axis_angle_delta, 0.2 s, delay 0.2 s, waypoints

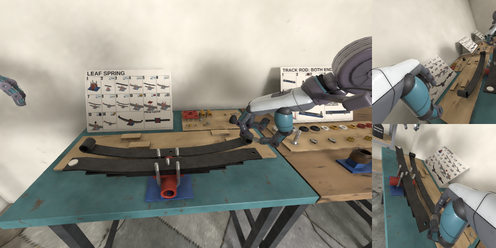R 586 -230 147, 5 4 -100, 70 71 6, 6, tips 25 38 134, 27 74 136, 9 54 83. L 654 465 235, 22 -40 -89, -70 57 -43, 56, tips 21 -19 153, 30 -96 155, 5 -96 155. Base. Head -4 31. Camera 267 -6 402, 85 -6 -52, -7 -100 0

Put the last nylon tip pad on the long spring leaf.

right position: -0.9 0.1 -2.4; rotation: 0.33 0.91 0.24 0.4; gripper: 0.0; thumb: -0.1 0.3 -0.2; index: 0.1 -0.3 -0.1; middle: 0.0 0.0 0.0
left position: 0.0 0.0 0.0; rotation: 0.33 0.92 0.21 0.4; gripper: 5.6; thumb: 0.0 0.1 0.0; index: 0.0 0.0 0.0
base: 0.0 0.0 0.0
